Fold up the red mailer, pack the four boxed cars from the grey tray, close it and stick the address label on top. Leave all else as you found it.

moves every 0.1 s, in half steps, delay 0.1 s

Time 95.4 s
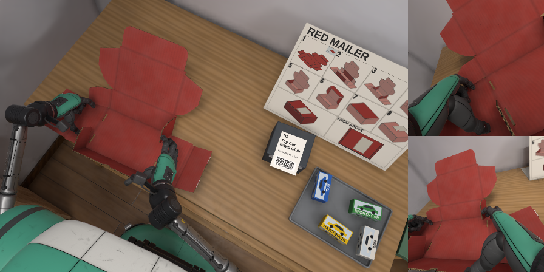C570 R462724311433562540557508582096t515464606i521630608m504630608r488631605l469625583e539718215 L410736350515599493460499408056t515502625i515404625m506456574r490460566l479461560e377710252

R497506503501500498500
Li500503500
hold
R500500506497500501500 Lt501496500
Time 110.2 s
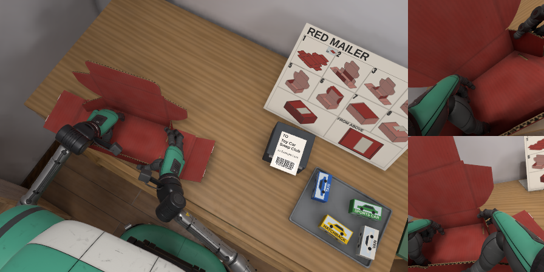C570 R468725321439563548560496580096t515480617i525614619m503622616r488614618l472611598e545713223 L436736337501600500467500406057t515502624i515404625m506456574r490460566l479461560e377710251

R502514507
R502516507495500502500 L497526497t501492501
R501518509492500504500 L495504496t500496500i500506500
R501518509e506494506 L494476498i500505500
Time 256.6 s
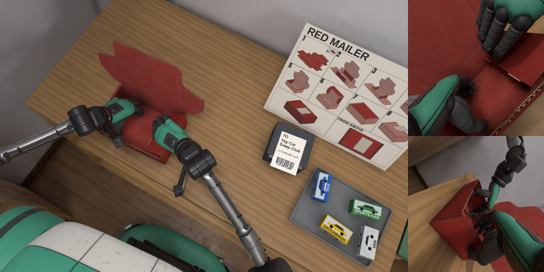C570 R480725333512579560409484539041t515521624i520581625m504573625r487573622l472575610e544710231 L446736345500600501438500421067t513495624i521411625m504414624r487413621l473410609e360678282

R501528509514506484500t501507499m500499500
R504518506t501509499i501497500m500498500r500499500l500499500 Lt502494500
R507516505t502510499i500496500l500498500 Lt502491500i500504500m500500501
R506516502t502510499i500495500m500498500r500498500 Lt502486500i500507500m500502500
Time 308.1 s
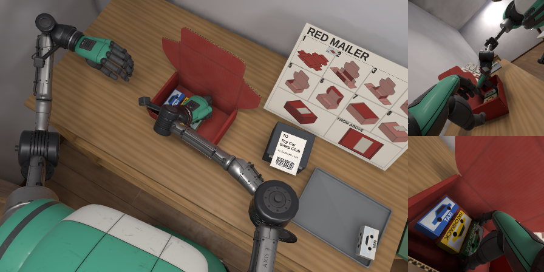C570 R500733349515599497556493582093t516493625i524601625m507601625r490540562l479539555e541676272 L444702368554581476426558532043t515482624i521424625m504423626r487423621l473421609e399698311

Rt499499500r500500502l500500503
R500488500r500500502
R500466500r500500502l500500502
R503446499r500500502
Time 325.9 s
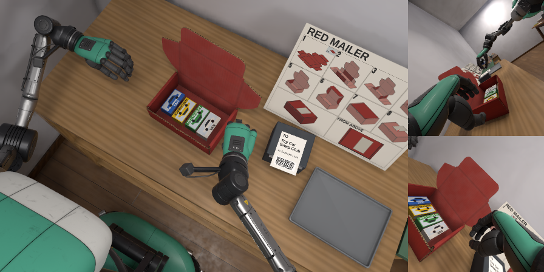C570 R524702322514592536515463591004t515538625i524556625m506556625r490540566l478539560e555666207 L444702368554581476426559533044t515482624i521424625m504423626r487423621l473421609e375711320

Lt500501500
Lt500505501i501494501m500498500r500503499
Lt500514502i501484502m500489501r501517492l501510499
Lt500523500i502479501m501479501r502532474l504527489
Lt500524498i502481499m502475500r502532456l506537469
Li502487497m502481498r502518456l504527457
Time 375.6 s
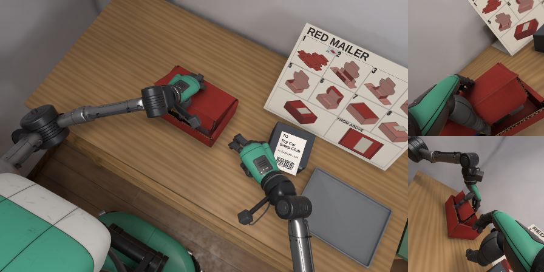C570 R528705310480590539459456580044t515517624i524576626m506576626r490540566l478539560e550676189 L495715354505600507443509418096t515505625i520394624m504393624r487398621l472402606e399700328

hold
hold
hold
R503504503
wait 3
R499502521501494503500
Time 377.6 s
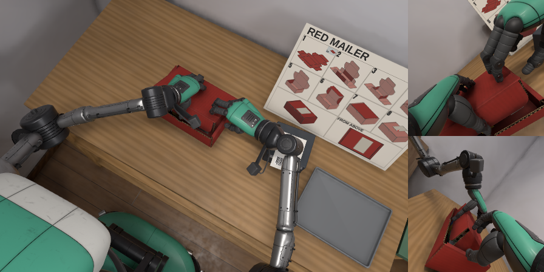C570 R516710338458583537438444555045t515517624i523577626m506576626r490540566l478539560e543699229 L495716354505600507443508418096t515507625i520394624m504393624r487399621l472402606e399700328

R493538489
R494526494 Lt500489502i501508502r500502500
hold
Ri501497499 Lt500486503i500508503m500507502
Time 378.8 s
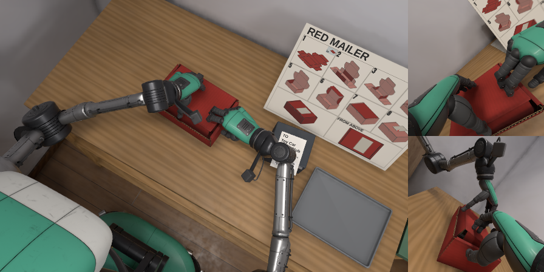C570 R515718336458583537439445556044t515517624i525575626m506576626r490540566l478539560e542702225 L494708354503600504442505419096t515510623i521400626m504396625r487396621l473400605e400696330

R495530496i499497499 L434448542506532494500t500496501i500498499m500502500r500502500l499502501
R496528494500500500500i499498499e499504491 L427458548506536494500t500495500i500500498m500504500r500504500l499504502
R496524494 L426472546504538495500t500497498i500502498m500509500r500509500l500505502
R498518495i500502500 L428478540501538496500m500512500r500513500l500505502
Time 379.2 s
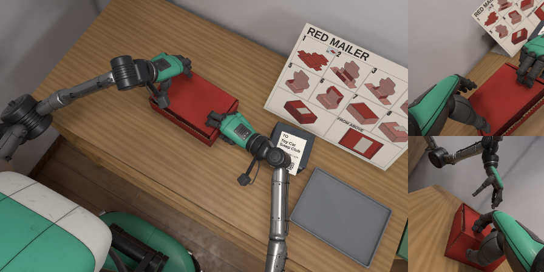C570 R514723335459583538439444556044t515517624i524574625m506578625r490540566l478539560e541703223 L481699363508599507424510436080t515500626i521406626m504403625r488403621l472407608e385694332

R494518492 L429488538501538496500t500494499i500508499m500512500r500512500l500504501
R490518488i500501501 L431490539501538496500i500504500m500505500r500506500l500505501
R486516485m501495500 L438492535501534496500t500495500i500505500m500504500r500503500
R485516484 L451494529501528498500t500493500i500504500
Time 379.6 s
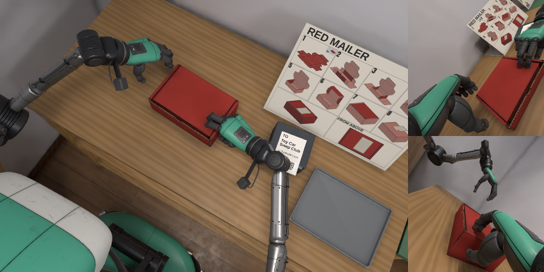C570 R513723333458582539440443556047t515517624i523577625m506581626r490540566l478539560e541704221 L467697370512599505411513457065t515494624i521412625m504414625r488414621l473413609e371693331

R488516487m501493499 L468498518500518500500t501478498i500512500m500507499
Rm501492499 L486500510500508500500t500499500i500501500m500501500
Rm501490499 Li500499500
R495514496i501497500m501489499
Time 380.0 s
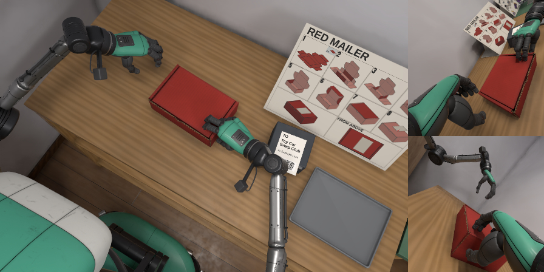C570 R512723332458582539440443556048t515517624i523578626m506581626r490540566l478539560e541704220 L463696372513599505407514465054t515486624i521417626m504417625r488415621l473414609e368692331

Rm501488499
Ri501497499m501488498
Ri500497499m501487498
Rm501486498
Rm501486498
Rm501485498 L500498500
L499496497
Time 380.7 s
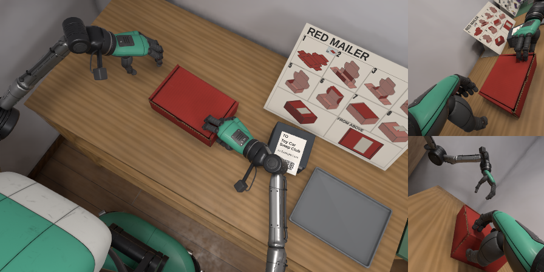C570 R512723332458582539440443556046t515517624i524576625m506580626r490540566l478539560e541704220 L463696372513599505407514465059t515490624i521416625m504416625r488415621l473414609e368692331

Rm500484497 L498496495
L499498497
Rm500484497
Rm500483496
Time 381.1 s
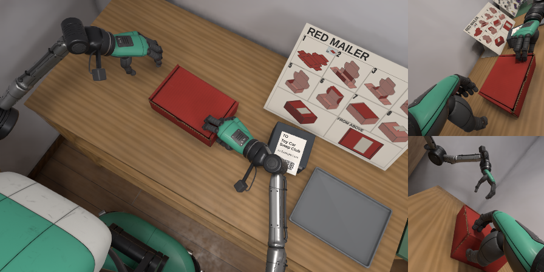C570 R512723332458582539440443555046t515517624i524576625m506579626r490540566l478539560e541704220 L463696372513599505407514465059t515490624i521416625m504416625r488415621l473414609e368692331

hold
R499512497m500482496
R501502498i499499501m500482496
R502492501m500482496
R502482501i500501500
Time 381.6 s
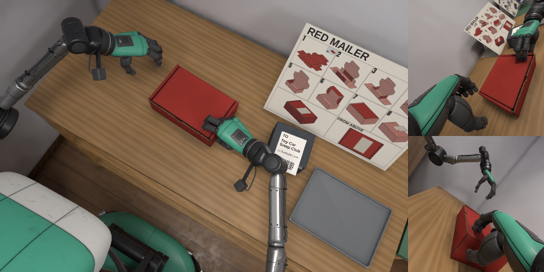C570 R512722332458582538439443556041t515517624i523575626m507571624r490540566l478539560e541703220 L463696372513599505407514465059t515490624i521416625m504416625r488415621l473414609e368692331

R506466496496502499500
R514436484498506499500m500499500
R522418474500514500500t500502500i500499500m500509503
R522428468500524500500m500512503e527458442
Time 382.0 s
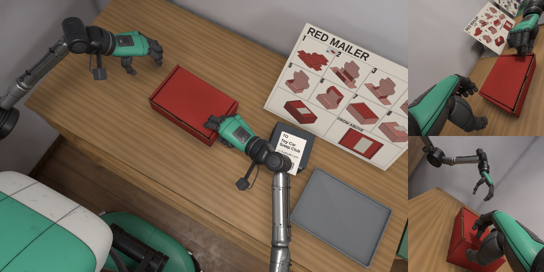C570 R514713330460583538440445558037t515517624i524576625m507562622r490540566l478539560e545699217 L463696372513599505407514465059t515490624i521416625m504416625r488415621l473414609e368692331

R520448467500530500500t500502500m500510502
R519462471500534500500
R518468473500534500500
R518470473500534500500
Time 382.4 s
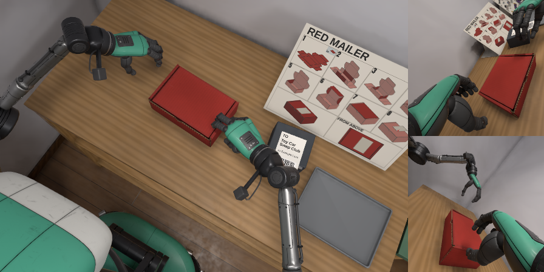C570 R519702324471583547456445571040t515519624i523574625m507574625r490540566l478539560e549690203 L463696372513599505407514465059t515490624i521416625m504416625r488415621l473414609e368692331

R518472474500532500500
R516476480500528500500
R512482485500518500500
hold
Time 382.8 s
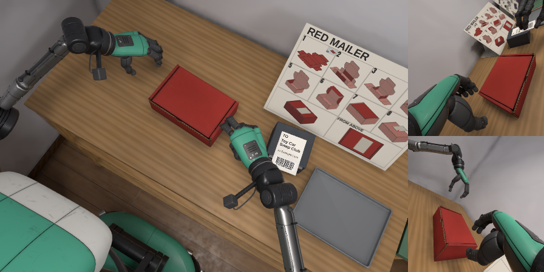C570 R522697320480583552470445578040t515519624i523574625m507574625r490540566l478539560e551680194 L463696372513599505407514465059t515490624i521416625m504416625r488415621l473414609e368692331

R501496498500502500500
R500500500
hold
hold
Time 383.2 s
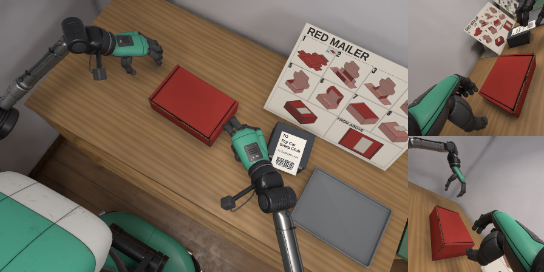C570 R523697319481583552471445578040t515519624i523574625m507574625r490540566l478539560e551679193 L463696372513599505407514465059t515490624i521416625m504416625r488415621l473414609e368692331

hold
R498500499
R497498497
R497496497
hold
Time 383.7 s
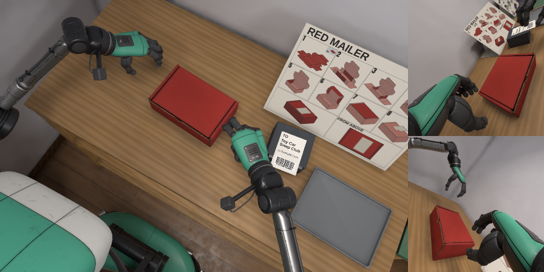C570 R522697319481583552471445578040t515519624i523574625m507574625r490540566l478539560e551679193 L463696372513599505407514465059t515490624i521416625m504416625r488415621l473414609e368692331

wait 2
L500496500
R500488500e496498499 L500482500e503486499
R500468500502500501500e489496500 L501464498e506472494
R499448497e485490501 L499446497e508456488
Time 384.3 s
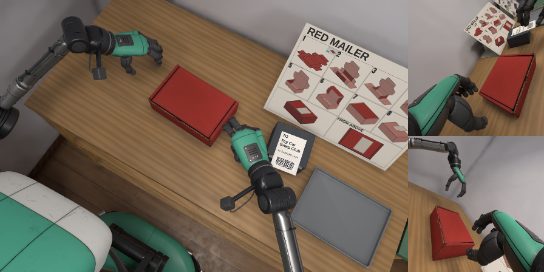C570 R522695319481583552471445578040t515519624i523574625m507574625r490540566l478539560e550678193 L463694372513599505407514465059t515490624i521416625m504416625r488415621l473414609e368689331

R499444496e482488504 L499442496e511452487
R501442498e483488507 L498442499e511450487
R499450502e482488508 L500452500e509454486
R501462503e480488508 L501462503e507458486
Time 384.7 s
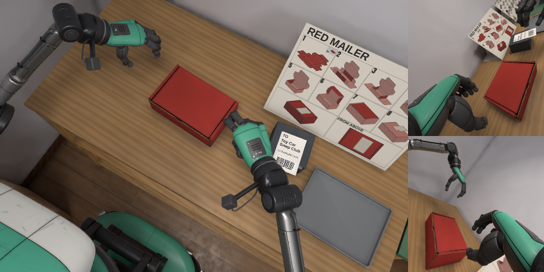C570 R522683319481583553471444578040t515519624i523574625m507574625r490540566l478539560e546676194 L463682371513599505407514465059t515490624i521416625m504416625r488415621l473414609e371679328

R501476503e479490505 L501476503e504464482
R502492501e483502505 L501494503e504484489
R500502500e491508501
hold
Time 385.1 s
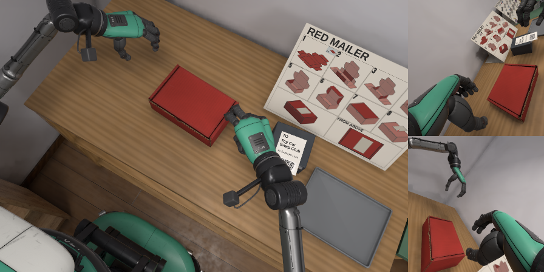C570 R522680319480583552471444578040t515519624i523574625m507574625r490540566l478539560e543676195 L463678372513599504407513465059t515490624i521416625m504416625r488415621l473413609e372675326

hold
hold
hold
Lt500501500i500498500
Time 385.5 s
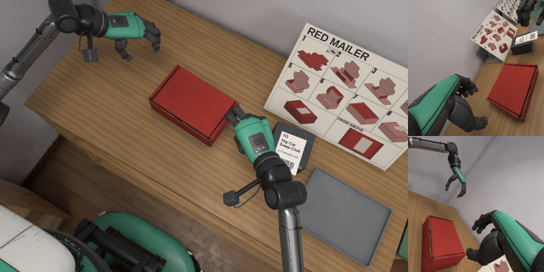C570 R522680319481583552471444578040t515519624i523574625m507574625r490540566l478539560e543676195 L463678372513599505407514465059t515490624i521416625m504416625r488415621l473413609e372675326

Lt500506501i501492501m500496501r500509499l500502500
Lt500514501i502488501m501488501r500527488l502521499
Lt500518499i503483499m502482500r502543465l506542484
Lt500515498i502489499m502483499r503534450l507544459
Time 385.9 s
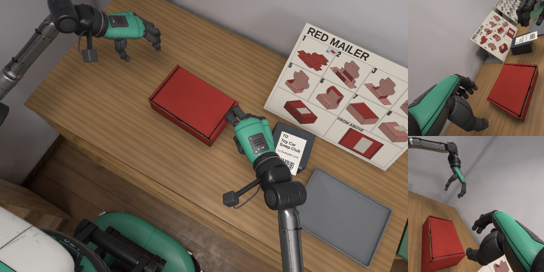C570 R522679319481583552471444578040t515519624i523574625m507574625r490540566l478539560e543676195 L463678372513599505407514465079t515501626i522405626m505408626r487435614l474427610e372675326

Li501492498r502516460l503525456
Ll500504471
Ll499497489
Li500497499r500500498l500499495
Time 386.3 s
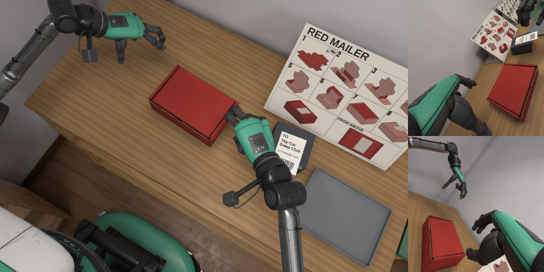C570 R522679319481583552471444578040t515519624i523574625m507574625r490540566l478539560e543676195 L463678372513599505407514465096t515512623i523397625m506394625r490460568l478461564e372675326

hold
R497500503
R493504508504502501500e504492499 Ll501500499
R490508511508502503500e506484494
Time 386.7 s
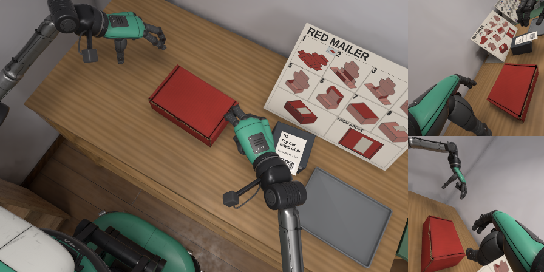C570 R522679320480583553471444578040t515519624i523574625m507574625r490540566l478539560e543675196 L463678372513599505407514465096t515512623i524395624m506394625r490460566l478461560e372675326

R489514513511504504500e508478490
R489518513516506504500e508476488
R492524512520508505500e509474486
R500528506519512507500e511470483
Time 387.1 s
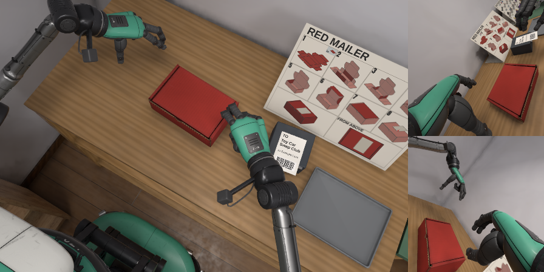C570 R520683323481577560475437573040t515519624i523574625m507574625r490540566l478539560e545671193 L463678372513599505407514465096t515512623i524394624m506394625r490460566l479461560e371675326

R511532500521516507500e509466480
R522538491521522507500e508464477
R536540481521528507500e507462475
R548542468520530505500e505462474
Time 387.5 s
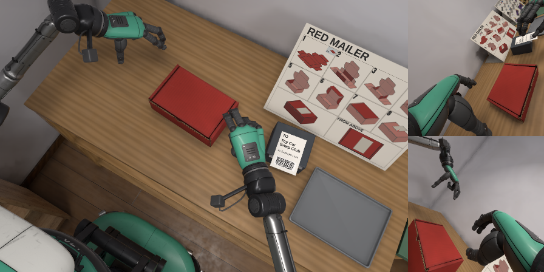C570 R523689323485567573488426566040t515519624i523574625m507574625r490540566l478539560e547664189 L463678372513599505407514465096t515512623i524394624m506394625r490460566l479461560e372675326

R561542454518534502500e502462471
R571538445518538502500e500464470
R577536434517540500500e499464472
R577530428514540497500
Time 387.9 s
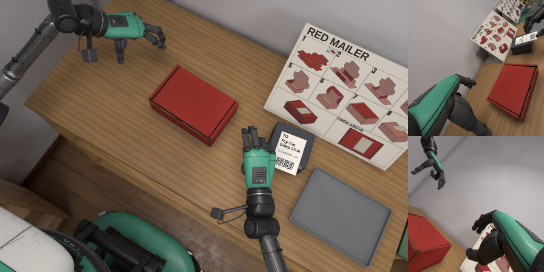C570 R536697313503557582505418557040t515519624i523574625m507574625r490540566l478539560e547656183 L463678372513599505407514465096t515512623i524394624m506394625r490460566l479461560e371675326

R571526426512538496500
R562522429510534497500
R553516436508528496500
R540510448506522496500
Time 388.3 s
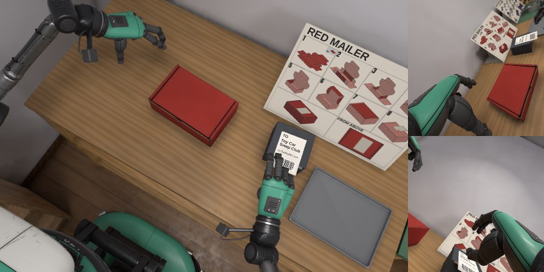C570 R552702297527549583516413546040t515519624i523574625m507574625r490540566l478539560e546651178 L463678372513599505407514465096t515512623i524394624m506394625r490460566l479461560e372675326

R527504465504516495500
R512502483
R504500495500504500500
hold
